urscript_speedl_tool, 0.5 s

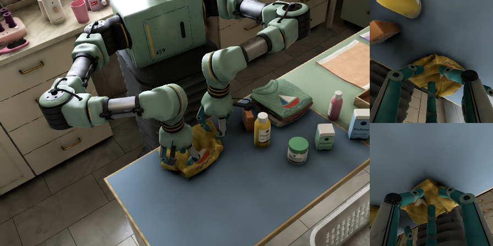R -109 796 671, 1 100 9, -81 -4 58, 36, tips 0 -26 146, 23 13 146, -22 13 146. L -2 791 771, -9 100 2, 23 5 -97, 36, tips 0 26 147, 22 -13 146, -23 -13 147. Base. Camera 1704, -9 70 71, 99 12 0

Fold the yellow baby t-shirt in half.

speedl(in_tool([-0.004, 0.069, -0.034, 0.02, 0.07, -0.31]), a=5) # right
rq_move(189) # right
set_thumb([0.000, 0.000, 0.000]) # right
set_index([0.000, 0.000, 0.000]) # right
set_middle([0.000, 0.000, 0.000]) # right
speedl(in_tool([-0.006, -0.071, -0.026, -0.02, 0.08, 0.31]), a=5) # left
rq_move(191) # left
set_thumb([0.000, 0.000, 0.000]) # left
set_index([0.000, 0.000, 0.000]) # left
set_middle([0.000, 0.000, 0.000]) # left
set_base([0.000, 0.000, 0.000])
